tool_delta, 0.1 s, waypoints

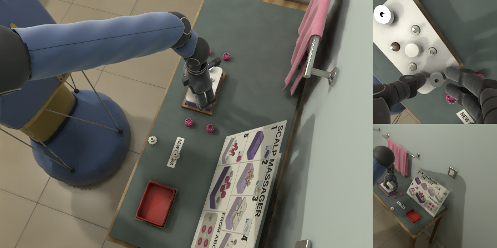R -15 1027 518, 1 100 0, 51 0 -86, 30, tips 0 -26 176, 15 25 178, -15 29 178. Camera 1114, -5 93 37, 100 5 0

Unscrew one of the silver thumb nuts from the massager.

R499501502500500501499t500499500i500500500m500496500
